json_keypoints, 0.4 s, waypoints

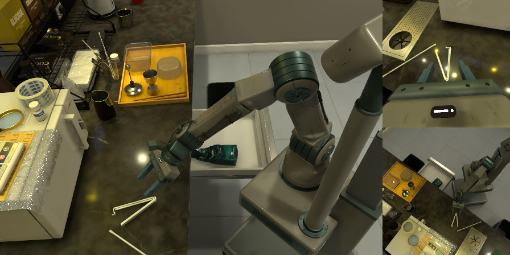R 355 464 961, 25 71 -66, 94 -33 0, 61. Camera -188 703 1830, 52 -43 -74, -69 -72 -6
{"arm": {"points": [324.9, 378.9, 1039.7, 316.9, 478.0, 961.2, 393.1, 450.9, 960.9]}}

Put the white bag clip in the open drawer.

{"arm": {"points": [322.4, 396.2, 1026.5, 314.2, 496.0, 949.1, 390.6, 469.5, 949.0]}}
